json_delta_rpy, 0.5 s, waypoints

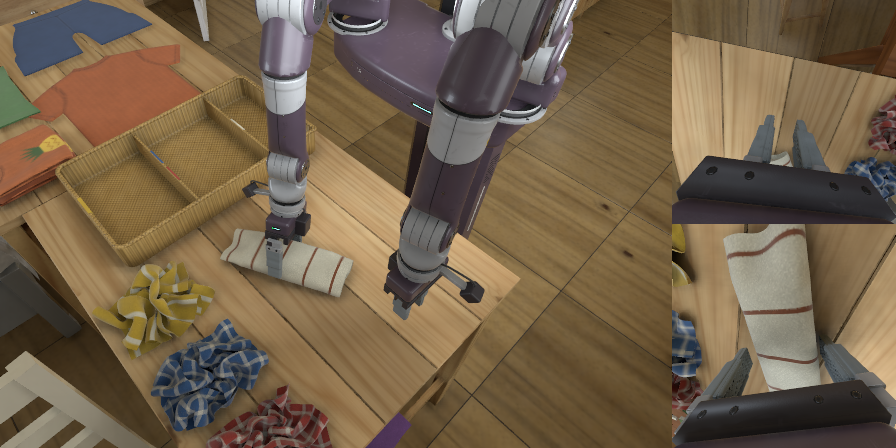R 456 2 30, 24 12 -96, -86 -43 -27, 94. L 399 279 121, 0 0 -100, 100 0 0, 28. Base. Camera 743 462 831, -42 -44 -79, -72 69 -1

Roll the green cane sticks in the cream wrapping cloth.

{"right": {"position": {"x": 3.0, "y": 1.2, "z": 14.2}, "rotation": {"roll": 3.1, "pitch": -5.1, "yaw": -0.2}}, "left": {"position": {"x": 0.1, "y": 0.0, "z": -0.1}}, "base": {"forward": 0.2, "left": 0.0, "turn_left": 0.0}}
